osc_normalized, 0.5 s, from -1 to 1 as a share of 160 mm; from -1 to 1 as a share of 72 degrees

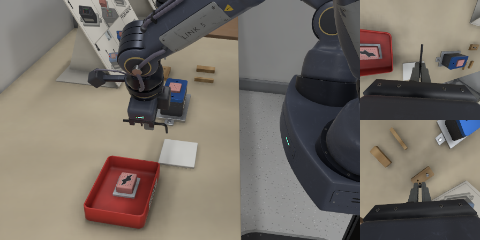R 518 -286 78, 0 0 -100, 54 84 0, 8. L 490 130 89, 0 -42 -91, -1 -91 42, 4. Base. Camera 376 770 521, 6 -84 -54, -99 -12 6

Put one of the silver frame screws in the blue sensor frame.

[-0.154, 0.431, 0.144, -0.001, -0.002, 0.246, 0.90, 0.000, 0.000, 0.000, 0.000, 0.000, 0.000, 1.00, 0.000, 0.000, 0.000]
